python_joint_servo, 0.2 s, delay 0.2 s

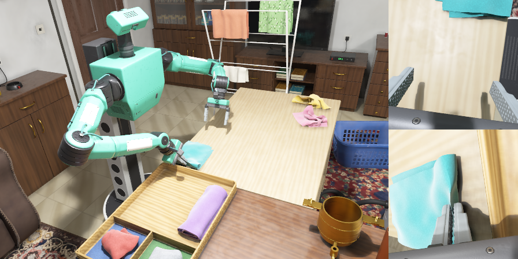R joints 88 61 -120 134 -128 35 -89, 422 -155 808, 25 51 -82, 0 -85 -53, 4. L joints 50 58 -59 128 -98 76 153, 437 173 860, 0 -42 -91, -100 -1 0, 108. Torso joints 582. Base. Camera 1064 -1143 1668, -43 75 -51, 88 47 -7
right.servo_j([1.536, 1.063, -2.098, 2.340, -2.234, 0.617, -1.553])
right.gripper.move(0.004)
left.servo_j([0.864, 1.007, -1.031, 2.229, -1.706, 1.333, 2.665])
left.gripper.move(0.108)
torso.move(0.582)
base.move(0.000, 0.000, 0.000)

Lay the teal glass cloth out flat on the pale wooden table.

right.servo_j([1.604, 1.119, -2.116, 2.369, -2.133, 0.627, -1.639])
right.gripper.move(0.020)
